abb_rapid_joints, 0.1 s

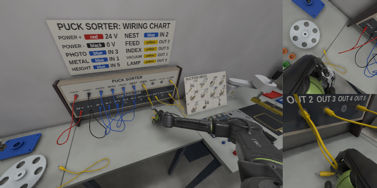R joints 53 54 -81 101 15 -58 128, 557 -266 15, 39 36 -85, 68 -74 -1, 15, tips 17 26 106, 17 68 108, 7 44 74, -10 41 66, -21 39 60. L joints 62 90 -37 117 118 -89 105, 349 297 328, -5 -87 -49, -37 -44 82, 14, tips 17 -26 107, 17 -67 107, 6 -44 74, -10 -40 66, -21 -39 60. Torso joints 475. Base. Head -17 36. Camera 106 -25 609, 77 -24 -59, -29 -96 0
T_ROB_R: MoveAbsJ [52.9,54.4,-80.5,101.1,15.4,-57.7,128.4], vmax, fine, tool0;
T_ROB_R: g_MoveTo 15.0;
T_ROB_R: Set_thumb [16.6,26.1,106.5];
T_ROB_R: Set_index [17.0,68.3,108.2];
T_ROB_R: Set_middle [6.7,43.9,73.7];
T_ROB_R: Set_ring [-9.8,40.7,66.3];
T_ROB_R: Set_little [-21.2,38.8,59.6];
T_ROB_L: MoveAbsJ [62.2,90.0,-37.1,116.7,118.5,-89.3,105.3], vmax, fine, tool0;
T_ROB_L: g_MoveTo 13.9;
T_ROB_L: Set_thumb [17.0,-26.5,106.8];
T_ROB_L: Set_index [17.4,-67.0,107.4];
T_ROB_L: Set_middle [6.2,-43.6,74.5];
T_ROB_L: Set_ring [-9.7,-40.1,65.8];
T_ROB_L: Set_little [-21.4,-39.2,60.1];
Set_torso [474.8];
Set_base [0.0,0.0,0.0];
Set_head [-17.0,35.9];

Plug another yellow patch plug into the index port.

T_ROB_R: MoveAbsJ [53.5,52.3,-81.2,96.8,15.6,-55.5,127.7], vmax, fine, tool0;
T_ROB_R: g_MoveTo 14.8;
T_ROB_R: Set_thumb [16.6,26.0,106.5];
T_ROB_R: Set_index [17.0,67.4,107.4];
T_ROB_R: Set_middle [6.7,43.9,73.8];
T_ROB_R: Set_ring [-9.8,40.7,66.4];
T_ROB_R: Set_little [-21.0,38.8,59.6];
T_ROB_L: MoveAbsJ [62.2,90.2,-37.1,116.7,118.6,-89.3,105.3], vmax, fine, tool0;
T_ROB_L: g_MoveTo 13.7;
T_ROB_L: Set_index [17.3,-66.8,107.4];
T_ROB_L: Set_middle [6.3,-43.7,74.7];
T_ROB_L: Set_little [-21.2,-39.2,60.2];
